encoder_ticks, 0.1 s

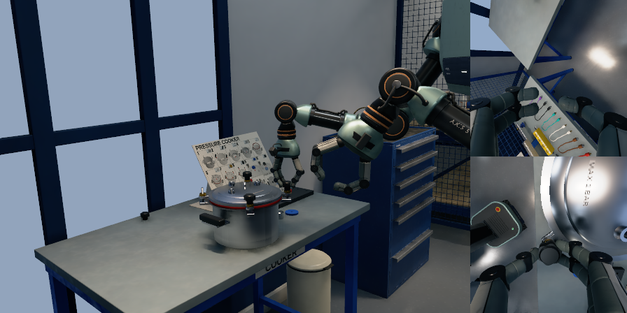R joints 28 -7 76 -6 -104 30, 561 -189 189, 0 0 -100, 88 -48 0, 21, tips 0 -20 145, 12 18 147, -12 18 146. L joints -12 28 141 19 -90 22, 437 282 319, 58 0 -81, -81 0 -58, 25, tips 0 22 130, 12 -20 131, -12 -20 130. Torso joints 943. Base. Camera 438 1131 556, 21 -96 -20, -98 -21 -4
2369,1974,2911,1978,862,2389,21,0,-20,145,12,18,147,-12,18,146,1913,2369,3655,2262,1023,2293,25,0,22,130,12,-20,131,-12,-20,130,943,0,0,2048

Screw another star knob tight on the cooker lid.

2365,1974,2911,1979,870,2435,6,0,-6,140,12,5,142,-12,7,142,1914,2367,3654,2261,1021,2291,25,0,22,130,12,-21,130,-12,-20,130,943,0,0,2048
